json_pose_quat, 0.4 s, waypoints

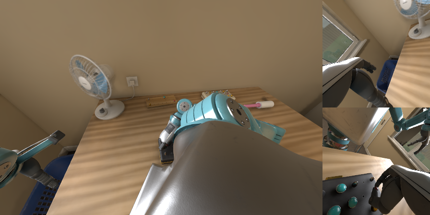R 201 -339 60, 3 5 -100, 45 89 6, 3, tips 18 34 106, 18 58 109, 6 45 63. L 471 -43 225, 0 0 -100, -100 0 0, 96, tips 15 12 123, 21 -106 124, 4 -106 125. Base. Head -68 42. Camera 123 -78 561, 28 -69 -67, -93 -38 0
{"right": {"position": [0.201, -0.339, 0.060], "rotation": [0.009, 0.233, 0.972, 0.029], "gripper": 0.003, "thumb": [0.018, 0.034, 0.106], "index": [0.018, 0.058, 0.109], "middle": [0.006, 0.045, 0.063]}, "left": {"position": [0.471, -0.043, 0.225], "rotation": [0.001, 0.708, -0.707, -0.001], "gripper": 0.096, "thumb": [0.015, 0.012, 0.123], "index": [0.021, -0.106, 0.124], "middle": [0.004, -0.106, 0.125]}, "base": [0.000, 0.000, 0.000], "head": [-1.183, 0.730]}

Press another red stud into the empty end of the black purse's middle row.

{"right": {"position": [0.201, -0.340, 0.057], "gripper": 0.000, "thumb": [0.018, 0.038, 0.104], "index": [0.019, 0.052, 0.105], "middle": [0.006, 0.044, 0.063]}, "left": {"rotation": [0.001, 0.707, -0.707, -0.002]}, "head": [-1.180, 0.731]}
